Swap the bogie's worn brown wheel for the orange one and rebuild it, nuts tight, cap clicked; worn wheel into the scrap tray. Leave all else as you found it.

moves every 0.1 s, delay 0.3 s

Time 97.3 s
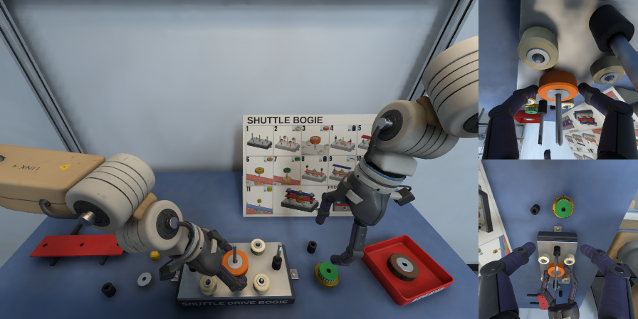C536 R544588311479598500501500400066t500458646i500541646e606508285 L499611310548585523458500591059t500538646i500462646e413539301

L499490499
L499481499
L500470499
L500461499
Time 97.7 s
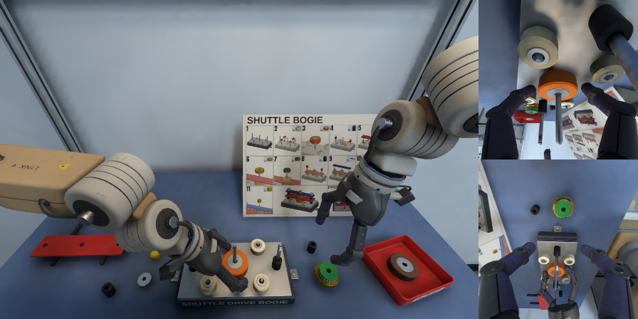C536 R544588311479598500501500400066t500458646i500541646e606508285 L499610310548585523458500591068t500543646i500458646e413539301

L500456498
L494458499499502502500t500499500
L483464502498504504500
R499499499 L468476505497505506500
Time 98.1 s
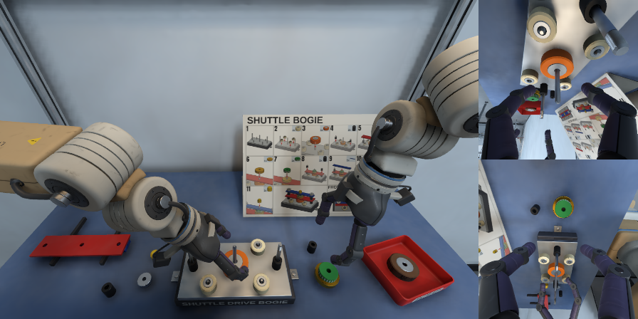C536 R544588311479598500501500400066t500458646i500541646e606508285 L499597310548585523458500591068t500543646i500458646e413531300

L456488507497506506500e467492485
L448496508498506506500e464498483
L446499508498506506500e466500482
L446500508498506507500e470500482
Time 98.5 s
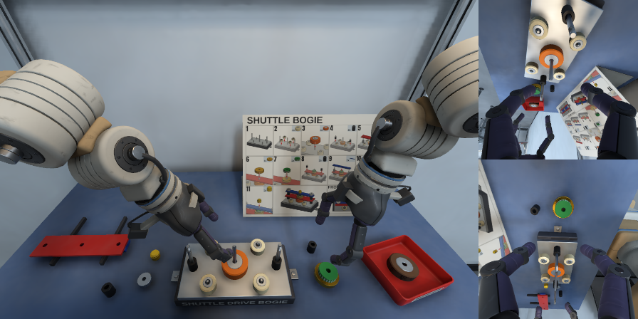C536 R544589311479598500501500400066t500458646i500541646e606508285 L489585312544588518462500593067t500542646i500458646e407521296

L448503508498506507500
L449506508498505507500e479499484
L448510508498505507500e482497484
L449513508498506507500e485498486
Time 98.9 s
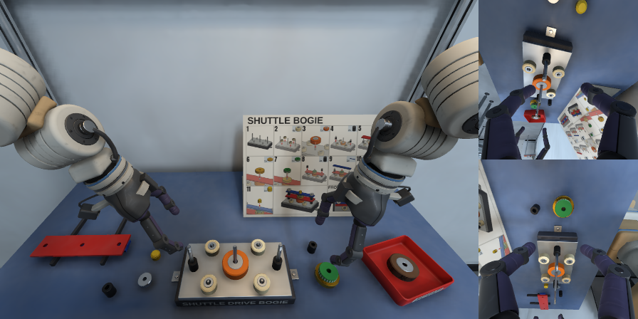C536 R544589311479598500501500400066t500458646i500541646e607508285 L468585315538592512471499596067t500542646i500458646e393521288

L449515508498506507500e489497488
L450516508499505507500e491498490
L451516507499505508500e493497492
L450516507499506508500e496496494
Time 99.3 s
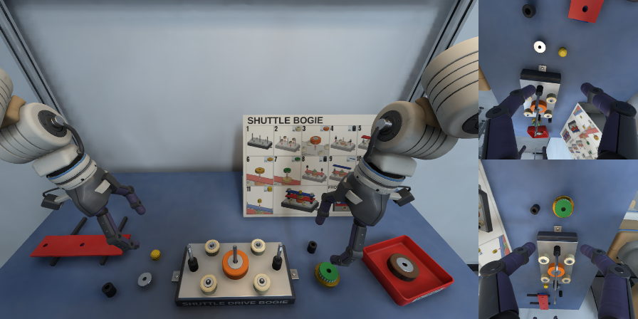C536 R544589311479598500501500400066t500458646i500541646e607508285 L446590319530595506479500598067t500542646i500458646e384520281

L451515507500506507500
L451516508500506507500
L450517508500505508500
L456520507500506508500
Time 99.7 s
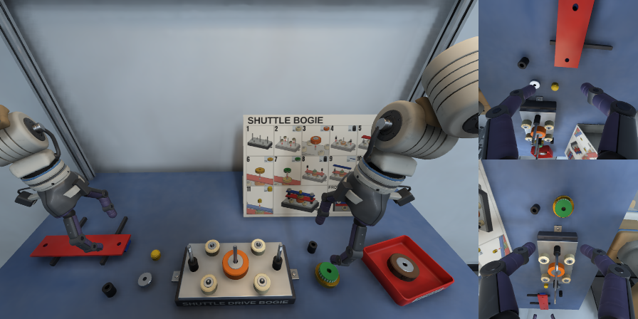C536 R544589311479598500501500400066t500458646i500541646e607508285 L425598323522598502487501599067t500542646i500458646e380519277

R501499499 L467526504500506508500
L481526502500504506500
L493520500
L500510500
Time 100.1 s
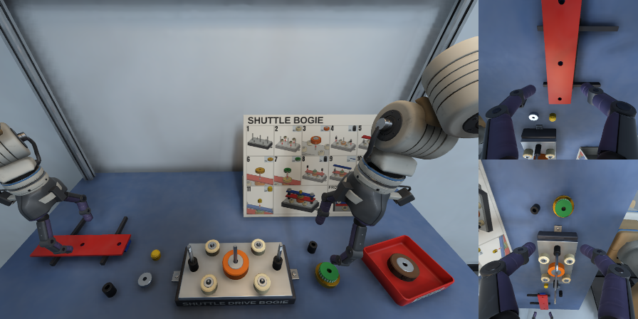C536 R545588311479598500501500400066t500458646i500541646e607508285 L406606326513599500495500600067t500542646i500458646e379522276

L501503499501500501500
hold
hold
hold
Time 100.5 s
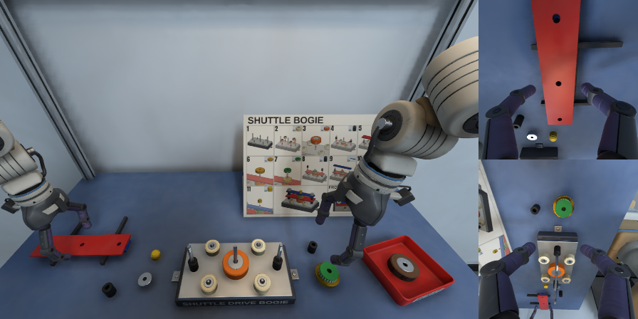C536 R545589311479598500501500400066t500458646i500541646e607508285 L402614326509600500498501600067t500542646i500458646e379526278

hold
L502498499
L503498499
hold
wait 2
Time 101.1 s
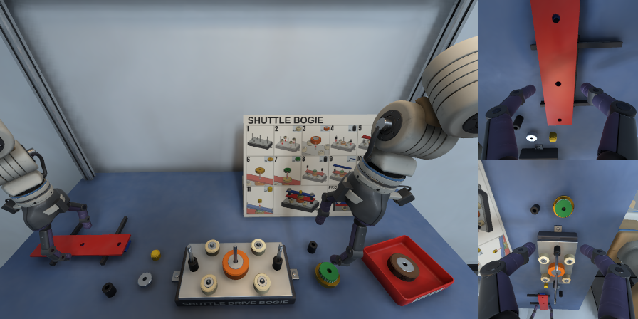C536 R545589311479598500501500400066t500458646i500541646e607508285 L402614327509600500498500600067t500542646i500458646e379526278

L501503498
L501507498t500495500i500505500
L501511499
L500512499t500495500i500505500
L500508499t500495500i500505500
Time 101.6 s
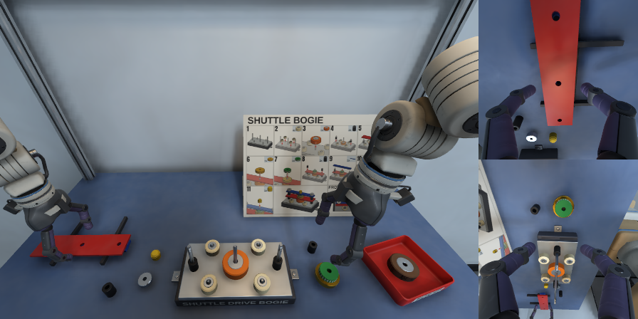C536 R545589311479598500501500400066t500458646i500541646e607508285 L402615326508600500498500600067t500542646i500458646e379526278

Lt500495500i500505500
Lt500495500i500505500
Lt500499500i500501500
Lt500489498i500517497
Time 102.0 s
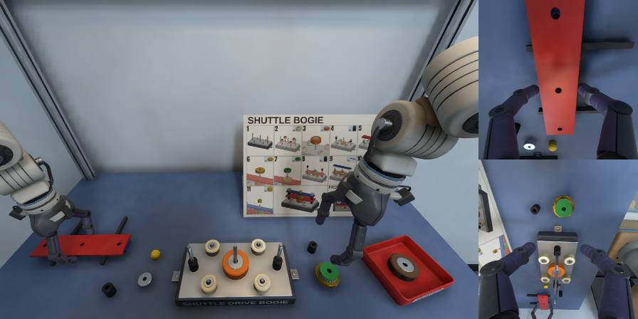C536 R545589311479598500501500400066t500458646i500541646e607508285 L402619327509600500498500600055t500536646i500464646e379528279

Lt500477493i500534489
R499499499 L501497498t500468489i500544481
R492500499 L502489498t500469489
R481501498 L504480498t500468489i500545481
R466503498 L515468495
R456505498 L527461490
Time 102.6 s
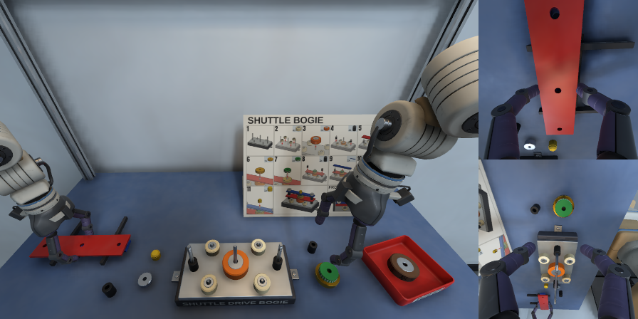C536 R544589311479598500501500400066t500458646i500541646e607508285 L402619326508600500498500600049t500533646i500467646e379528279

R461504497e465499514 L538460487500501500500e510476501
R473502498e475499508 L544463484e515473503
R488500498 L547464483e519473505
R497500498 L548466483e522471504
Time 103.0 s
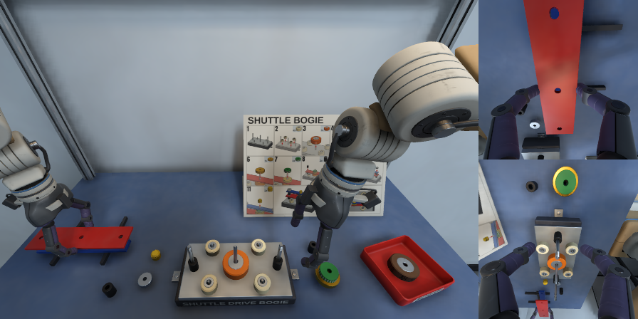C536 R529591311480598500502500400066t500458646i500541646e596508291 L410606324508600501498499600049t500532646i500467646e379523277

R500499499 L550469483e524473506
L551474482e526479508
L554483481e528486513
L557492481e533491517
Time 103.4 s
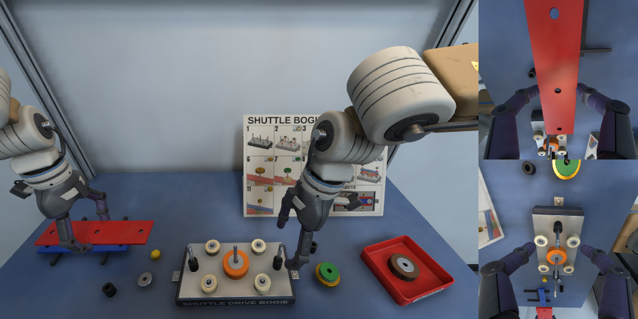C536 R524591310480598500501500400066t500458646i500541646e589508293 L429592318508600501498499600049t500532646i500467646e386512278

L559497486e539493520
L560499492e545495520
L560498497
L559498499
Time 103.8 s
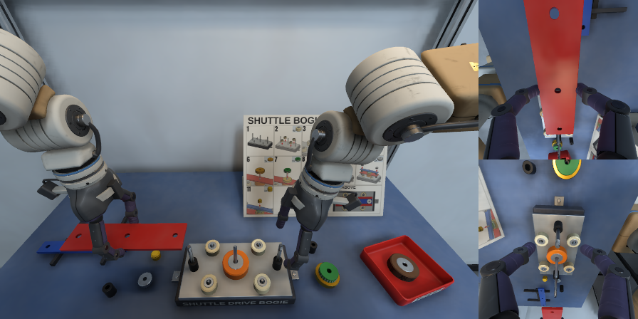C536 R524591311480598500501500400066t500458646i500541646e589508293 L450587311508600501498499600049t500532646i500467646e397505282

L560498499
L558498500
L555499500
L549501500
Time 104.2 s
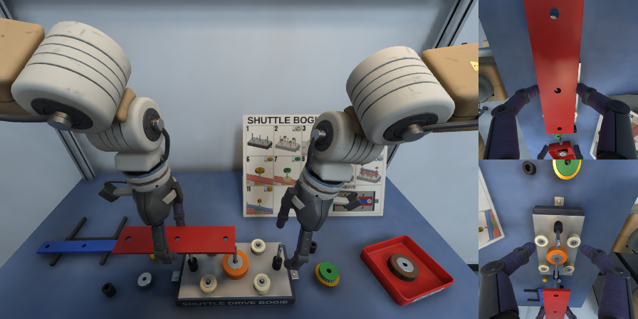C536 R524591311479598500501500400066t500458646i500541646e589508293 L475587310508600500498500600049t500532646i500467646e417503290

L534507499
L516511499
L504508500
L500502500
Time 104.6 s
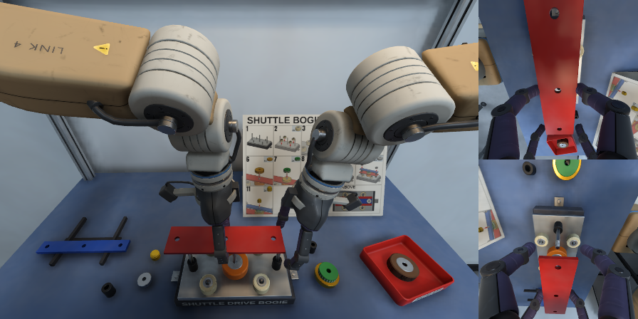C536 R524591311479598500501500400066t500458646i500541646e588508293 L497588310508600500499500600049t500532646i500467646e439504292

L499499499501500499500
hold
hold
hold
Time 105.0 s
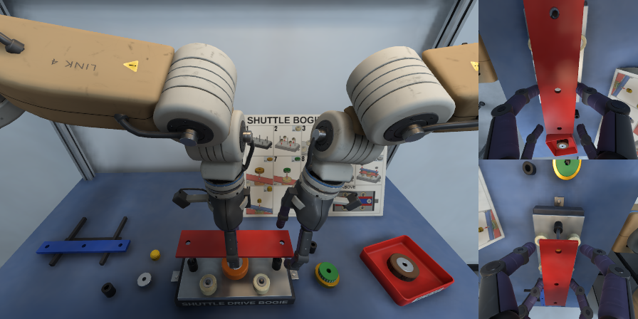C536 R524591311479598500501500400066t500458646i500541646e588508293 L499591310508600500498500600049t500532646i500467646e443507293

hold
L498499499
L497499499
hold
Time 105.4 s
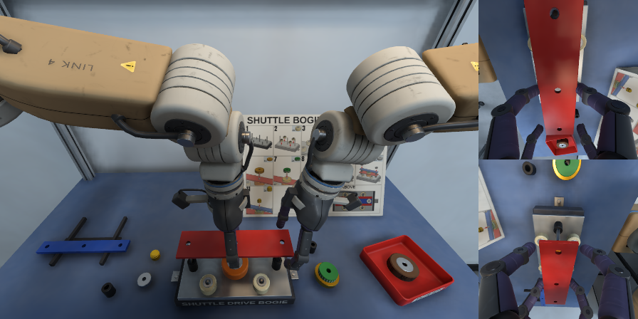C536 R524591311479598500501500400066t500458646i500541646e588508293 L499591310509600501498499600049t500532646i500467646e442507293

hold
hold
Rt500505500i500495500 Lt500470490i500543482
R499499500 L499497499t500472491i500541484
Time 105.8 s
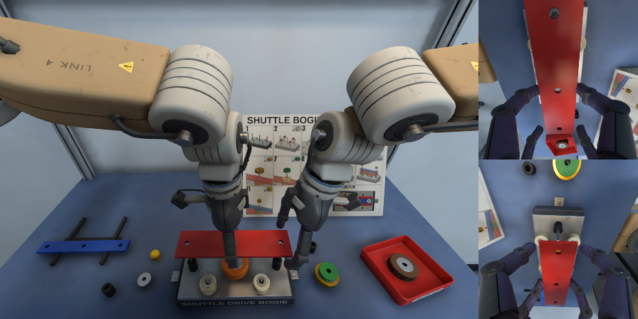C536 R524591311479598500501500400066t500458646i500541646e588508293 L499591310509600501498499600049t500532646i500467646e442507293

Rt500505500i500495500 Lt500473491i500539485
Rt500505500i500495500 Lt500474492i500537486
Rt500505500i500495500 Lt500475492i500536487
Rt500505500i500495500 Lt500476493
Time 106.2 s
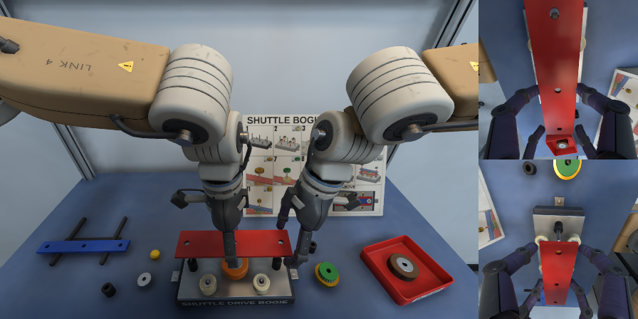C536 R524591311479598500501500400058t500462646i500537646e588508293 L499591310509600501498499600049t500533646i500467646e442507293

Ri500494499 Li500535488
Rt500511498i500482496
Rt500520495i500470491
Rt500522493i500467489
Rt500524493i500466489
L500499498
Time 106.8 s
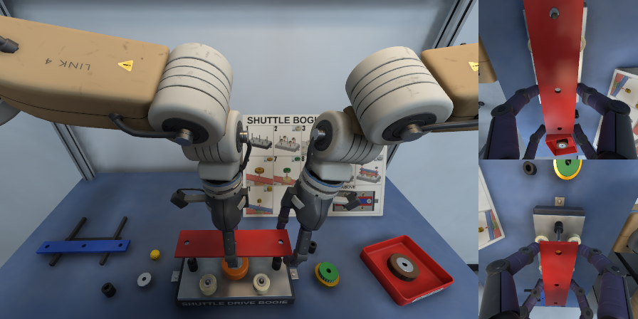C536 R524591311479598500501500400051t500466646i500534646e588508293 L499591310509600501498499600049t500533646i500467646e442507293

R500500499 L500500499
R500501499 L500502499
R500503499 L499503499t500477493i500534488
R499504499 L499504498
R499505499 L499504499
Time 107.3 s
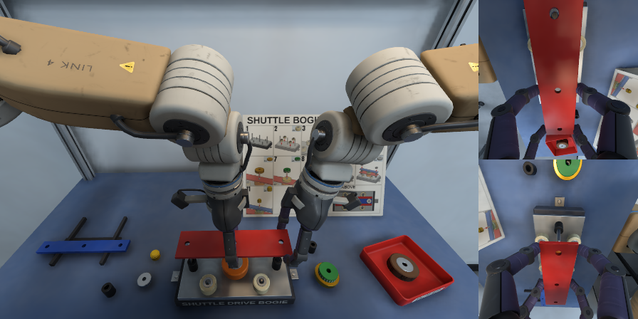C536 R524592311479598500501500400049t500467646i500533646e588508293 L499591310509600501498500600049t500533646i500467646e442507293

hold
hold
hold
R499502498 L499502498
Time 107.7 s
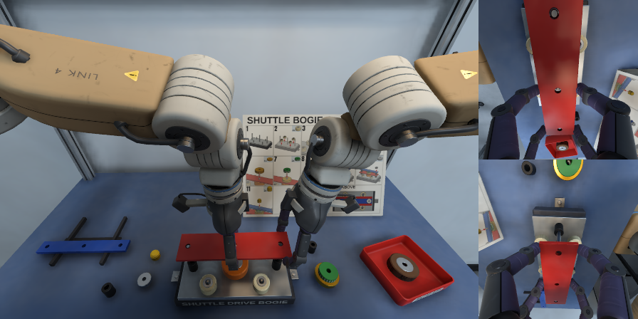C536 R524594311479598500502500400049t500467646i500533646e588509294 L499594310509600501498500600049t500533646i500467646e442508294

R499506498 L499506498e502502501
R499513499 L499512499
R500517499 L500516499
R500519499 L500519499
R500519499 L499519499
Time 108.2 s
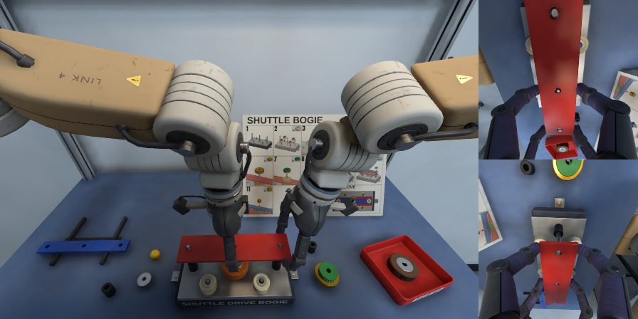C536 R524595311479598500501500400049t500467646i500533646e588511295 L499595310509600501498500600049t500533646i500467646e442509294

R499515499 L499514499
R499510499t500517496i500474493 L499510499t500482496i500526493
R499505499t500506499i500491499 L499505498t500494499i500509499
R500502498t500499500i500501500 L499502498t500501500i500499500
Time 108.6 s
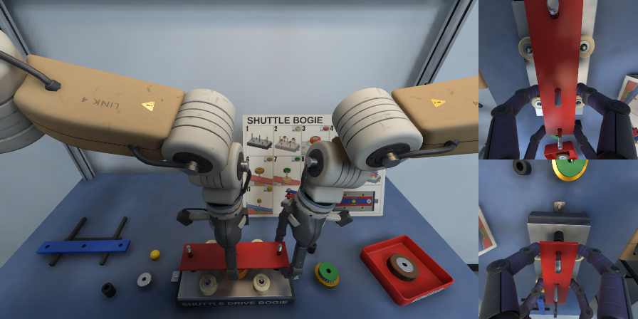C536 R524603311479598500502500400049t500467646i500533646e588516297 L499604310509600500498500600049t500533646i500467646e443514296

Rt500497500i500503500 Lt500503500i500497500
R499499499t500495500i500504500 Lt500505500i500495500
Rt500492500i500507500 Lt500508500i500492500
Li500494500
